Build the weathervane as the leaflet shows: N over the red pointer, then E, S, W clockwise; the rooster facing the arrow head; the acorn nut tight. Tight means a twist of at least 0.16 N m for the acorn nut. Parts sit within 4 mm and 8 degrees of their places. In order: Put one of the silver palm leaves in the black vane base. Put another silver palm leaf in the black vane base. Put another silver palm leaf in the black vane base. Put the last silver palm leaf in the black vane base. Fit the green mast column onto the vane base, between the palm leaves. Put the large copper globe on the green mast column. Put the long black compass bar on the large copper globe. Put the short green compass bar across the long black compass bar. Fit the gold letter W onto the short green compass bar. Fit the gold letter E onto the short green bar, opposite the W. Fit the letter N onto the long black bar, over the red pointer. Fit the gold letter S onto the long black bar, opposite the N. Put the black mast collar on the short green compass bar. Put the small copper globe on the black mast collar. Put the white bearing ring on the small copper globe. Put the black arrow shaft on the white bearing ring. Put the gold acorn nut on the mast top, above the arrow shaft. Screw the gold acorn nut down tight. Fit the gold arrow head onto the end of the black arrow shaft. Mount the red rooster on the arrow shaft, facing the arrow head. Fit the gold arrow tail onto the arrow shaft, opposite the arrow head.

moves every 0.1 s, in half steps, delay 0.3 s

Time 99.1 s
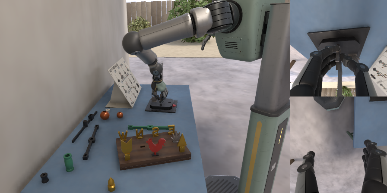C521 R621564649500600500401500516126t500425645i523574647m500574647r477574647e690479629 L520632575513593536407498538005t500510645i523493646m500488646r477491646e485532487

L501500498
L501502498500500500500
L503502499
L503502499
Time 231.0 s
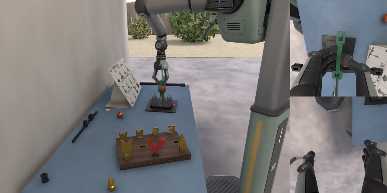C521 R621545649500600500401500516126t500425645i523574647m500574647r477574647e690459628 L521607576499599488402501520006t500513644i523489647m500489646r477489646e498494528

Lt500488497i500501500m500503500r500501500
Lt500511506i500469506m500481506r500468507
Lt500539507i500430497m500463506r500430497
Lt500557501i500423487m500446500r500423487
Lt500548497i500444482m500462498
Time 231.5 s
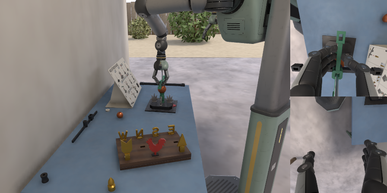C521 R621544649500600500401500516126t500425645i523574647m500574647r477574647e690459628 L521606576499599488402501520008t500513645i523487648m500488647r477488647e499494528

Lt500533493i500473486m500470493
Lt500518494i500488491m500485495r500487491
Lt500509497i500493494r500489491
Lt500504498i500493494m500498499r500491493
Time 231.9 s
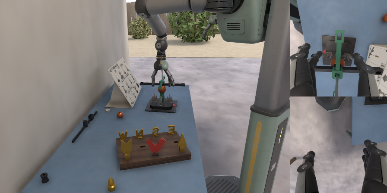C521 R621545649500600500401500517126t500425645i523574647m500574647r477574647e690459628 L521607576499599488402501520099t500558651i523413641m500441651r477414641e499494528

L499492491t500499500i500494495m500505501r500496497
L497482484502502501500t500501499i500494495m500501500r500498498
L491470470506506500500t500498499m500503499
L486460456507508498500t500499500i500499499m500503501r500500499
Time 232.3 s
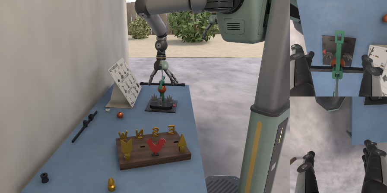C521 R621544649500600500401500516126t500425645i523574647m500574647r477574647e690459628 L521607576499599488402501520126t500574646i523401633m500427647r477398630e498494528

L479458439507514498500t500490503i500502501m500517504r500503503
L473464425507520498500t500499500i500500499m500501500r500499500
L466480420503524499500t500496499m500501498
L464494420499526497500t500495498m500500497
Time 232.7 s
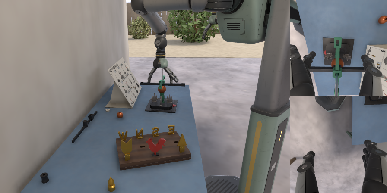C521 R621545649500600500401500516126t500425645i523574647m500574647r477574647e690459628 L519600569499600492403501525122t500572645i523398630m500432647r477398629e491488516

L463502417497526497500t500492499m500507499e478488430
L465504418497526497500t500490499m500509499e483490432
L465504416496528499500t500491500m500510500e484502424
L466502414496528499500t500492500m500511500e486514416
